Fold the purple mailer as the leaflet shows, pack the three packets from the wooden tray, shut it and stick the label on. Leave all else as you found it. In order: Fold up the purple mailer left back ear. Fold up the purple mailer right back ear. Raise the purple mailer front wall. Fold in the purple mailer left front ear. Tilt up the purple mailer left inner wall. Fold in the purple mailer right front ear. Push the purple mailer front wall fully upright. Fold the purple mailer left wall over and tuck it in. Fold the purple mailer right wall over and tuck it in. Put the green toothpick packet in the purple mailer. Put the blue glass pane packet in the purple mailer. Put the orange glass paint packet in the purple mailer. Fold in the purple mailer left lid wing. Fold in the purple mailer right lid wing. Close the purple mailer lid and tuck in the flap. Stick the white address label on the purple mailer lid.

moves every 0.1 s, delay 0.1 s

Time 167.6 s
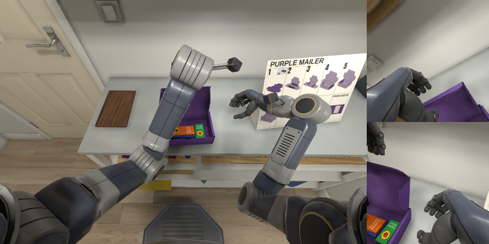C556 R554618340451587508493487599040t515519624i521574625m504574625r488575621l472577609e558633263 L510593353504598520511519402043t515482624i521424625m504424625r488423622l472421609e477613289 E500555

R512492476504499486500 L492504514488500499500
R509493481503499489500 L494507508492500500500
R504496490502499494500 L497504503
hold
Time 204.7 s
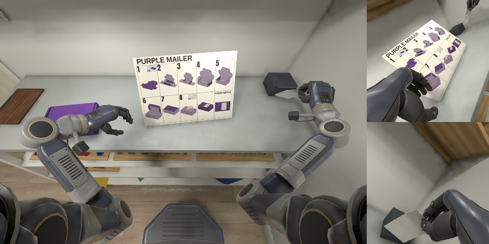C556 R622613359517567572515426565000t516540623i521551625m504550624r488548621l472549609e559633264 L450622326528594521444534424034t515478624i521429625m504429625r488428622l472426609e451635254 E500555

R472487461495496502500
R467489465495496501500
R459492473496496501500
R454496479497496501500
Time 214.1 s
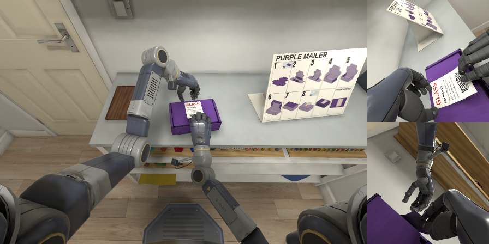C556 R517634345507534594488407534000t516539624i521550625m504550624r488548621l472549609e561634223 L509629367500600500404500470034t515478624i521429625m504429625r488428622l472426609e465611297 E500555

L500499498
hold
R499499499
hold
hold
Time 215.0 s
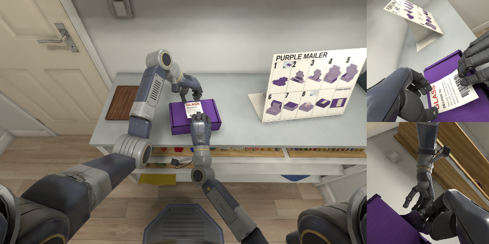C556 R517634345507534594488407534000t516539624i521550625m504550624r488548621l472549609e561634223 L513632367500600500404500470034t515478624i521429625m504429625r488428622l472426609e466611296 E500555

L508515499
L503514499
L500509499
hold
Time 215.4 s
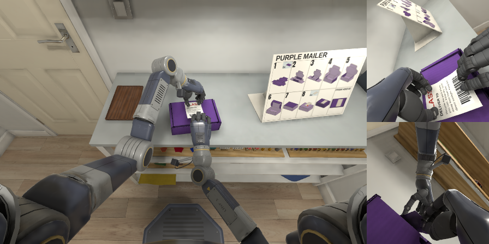C556 R517634345507534594488407534000t516539624i521550625m504550624r488548621l472549609e561634224 L516637368500600501405500470034t515479624i521429625m504429625r488428622l472426609e467612295 E500555

Lm500499500
Lt500499500
hold
Lt500498500i500498500
R500498500t501508498i499494498m501496498 Lm499498501
R499492502t500503499i500498499m500499499 Lt499498500i499498500
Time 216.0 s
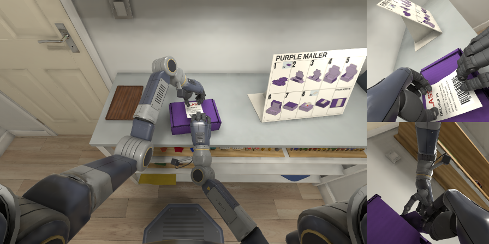C556 R517634345507534594488407534000t516539624i521550625m504550624r488548621l472549609e561634224 L516637368500600501404500470034t515479624i521429625m504429625r488428622l472426609e467612295 E500555

R498485504t500499500i500501500m500501500r500501500l500501500
R498487503t500498500i500502500m499502500r500503500l500503500
R499493498t500498499i500504500m500504500r500504500l500504500 Li500499501
R499494490498500501500t501497499i500505500m500505500r500505500l500505500 Lt500497500
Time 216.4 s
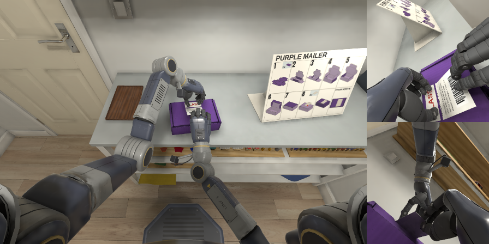C556 R517630347507534594488407535000t515536625i521551625m504551624r488550621l473550609e560634225 L516637368500600501404500471035t515479624i520428625m504429625r488428622l472426609e467612295 E500555

R499491483495501502500t500490499i500515500m500514501r500516501l498517501
R499487479490502505500t500488499i500514500m500515501r500514500l499515500 Lm500498502
R498485479487502506500t499491498i500512500m500513501l499514500e494494481 Lm500498501
R498490486490501504500t499494498r499507500l501508499 Lt499500500m501500500
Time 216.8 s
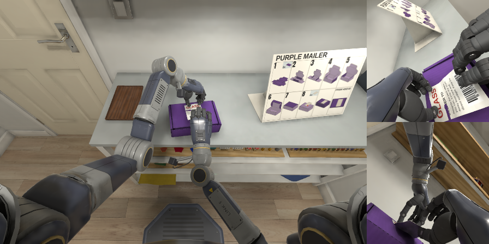C556 R517627341507542591492410542027t516522625i521564625m504564625r488563622l471564610e561633220 L516637367501600501404501471032t516476624i521429625m504428626r488428622l472426609e467612295 E500555

Lt498501500
Rt500499500 Lt499502500i500500499m500501500
Rt500501500r500501500 Li500501499m500501500
Rt500502501 Lt499503500
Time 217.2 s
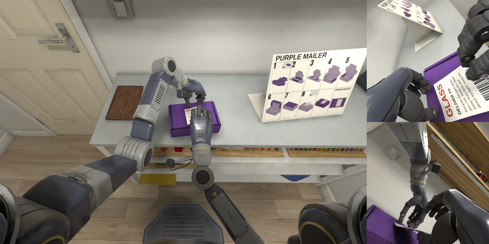C556 R516625338506550586495414550038t515517623i521569625m504570626r487570622l472572609e559632217 L516637368501600501404501470033t515476624i521428626m504428625r488428622l472426609e467612295 E500555

Rt500503501
hold
Rt500503500 Lm500501501
Rt500502500 Li500499501m500500501
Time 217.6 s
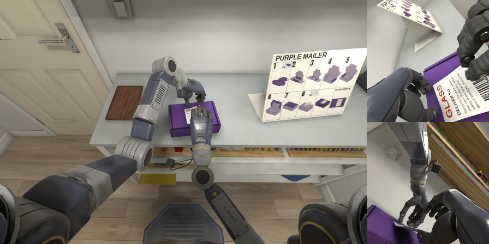C556 R516625338506550586495414550036t515519624i521569625m504570626r487570621l472572609e559632217 L516637368501600501404501470033t515477624i521429625m504428625r488428622l472426609e467612295 E500555

Lt500497500i500501500m500501500
Lt500492499i500504500m500502500
R500497501499501502500t500501501 L497502498t500493499
R501490504496503506500 L496492498t500495499i500503499
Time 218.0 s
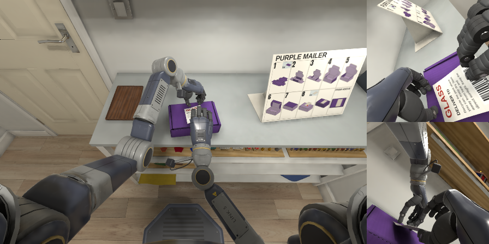C556 R516625338506550587495414550034t515521624i521569625m504570626r487570621l472572609e559632217 L516637368501600501404501470032t516476624i521429625m504428625r488428622l472426609e467612295 E500555

R501483506493505510500 L490482498t499506501i500499500m500499500
R501481507492505511500 L480479497
R500483510491504509500 L471483496
R498483518491502504500 L467487496
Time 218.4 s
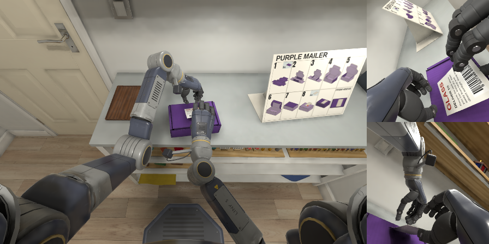C556 R517619340504558581510419557033t515522625i521570625m504570626r487570621l472572609e558634223 L512632367500600500405500470031t515476624i521430625m504429625r488428622l472426609e465612295 E500555

R497487523492501501500t500500499 L468489496
R497496523495500500500 L471491496
R498504515497500499500t500499499 L480493496
R500510501 L497497494
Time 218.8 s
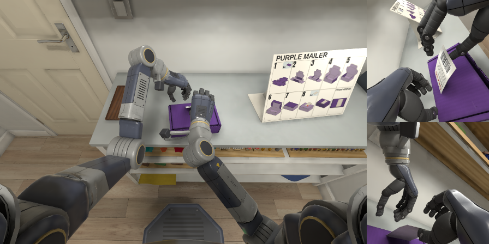C556 R516615349504567574514426566033t515522624i521570625m504570626r487570621l472572609e559636242 L498627365500600501405500470034t514478624i521429625m504428625r488428622l472426609e460613295 E500555

R501514491 L512500493500501500500
R501517489 L518502492
R502518490 L517503493
R502518491t500500501 L517504493
